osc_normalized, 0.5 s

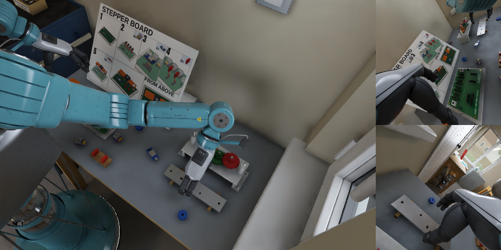R 198 -513 69, 0 0 -100, -96 28 0, 73, tips 15 3 124, 21 91 125, 4 91 125. L 367 -15 180, 0 0 -100, -59 80 0, 96, tips 15 12 123, 21 -106 124, 4 -106 125. Base. Camera -119 -539 786, 57 12 -81, 31 -95 7

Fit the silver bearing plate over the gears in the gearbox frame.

[0.003, 0.001, -0.128, 0.000, 0.000, 0.000, -0.37, 0.000, 0.023, 0.000, 0.000, -0.018, 0.000, 0.000, -0.014, 0.000, 0.000, 0.000, 0.000, 0.000, 0.000, 0.000, -1.00, 0.000, 0.000, 0.000, 0.000, 0.000, 0.000, 0.000, 0.000, 0.000, 0.000, 0.000, 0.000]
